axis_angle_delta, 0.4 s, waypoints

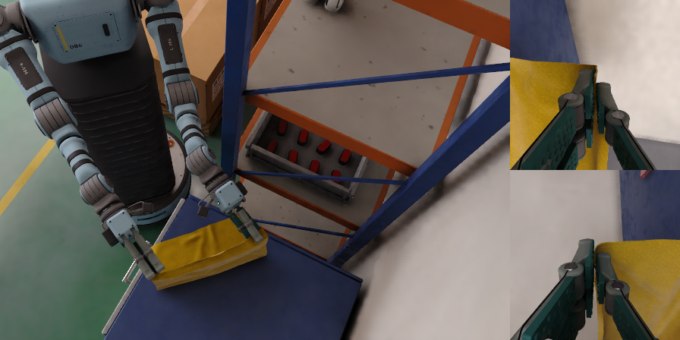R 764 6 1282, 93 34 -12, -12 -4 -99, 1. L 756 263 1254, 92 33 -23, 21 8 97, 1. Camera 1025 68 2367, -36 21 -91, 33 94 8

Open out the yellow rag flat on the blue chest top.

right position: -2.6 -0.4 -10.0; rotation: -0.37 0.85 0.37 8.7; gripper: 0.0
left position: -3.0 -0.1 -7.6; rotation: -0.36 0.92 0.16 12.0; gripper: 0.0
